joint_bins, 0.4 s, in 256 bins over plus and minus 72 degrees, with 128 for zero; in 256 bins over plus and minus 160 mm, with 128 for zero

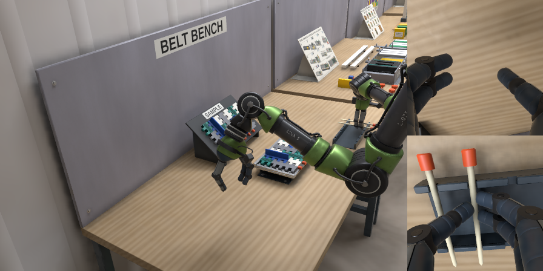R joints 41 2 92 -32 -69 -126, 383 -552 856, 0 0 -100, 1 100 0, 1, tips 0 -10 145, 12 9 147, -12 9 147. L joints 7 11 111 -33 -96 -133, 528 337 1021, 0 0 -100, 43 90 0, 50, tips 0 34 146, 12 -33 147, -12 -33 147. Torso joints 719. Base. Camera 36 1111 1641, 54 -71 -45, -82 -57 -8

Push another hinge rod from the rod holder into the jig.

128 128 131 128 125 127 0 128 128 128 128 128 128 128 128 128 128 128 128 128 128 128 101 128 128 128 128 128 128 128 128 128 128 128 128 128
